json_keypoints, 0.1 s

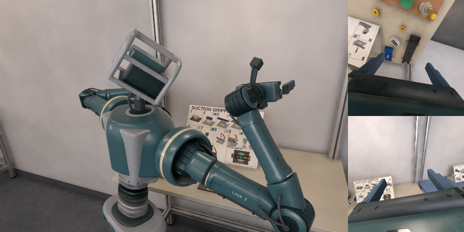R 311 -317 1398, 97 25 -7, 26 -94 20, 110. L 343 415 1041, 28 18 -94, -53 84 1, 110. Base. Camera -376 -763 1644, 54 75 -39, 80 -60 -6
{"right": {"points": [195.4, -346.7, 1406.8, 294.6, -255.5, 1384.9, 328.0, -378.3, 1411.5]}, "left": {"points": [310.3, 393.1, 1154.0, 308.6, 469.7, 1041.1, 378.1, 359.9, 1040.3]}, "base": [0.0, 0.0, 0.000]}

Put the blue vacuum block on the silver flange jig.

{"right": {"points": [193.1, -346.0, 1407.4, 292.4, -254.9, 1385.6, 325.8, -377.7, 1412.4]}, "left": {"points": [308.2, 393.4, 1154.7, 306.9, 470.0, 1041.7, 376.3, 360.1, 1041.2]}, "base": [17.7, -6.0, -0.014]}
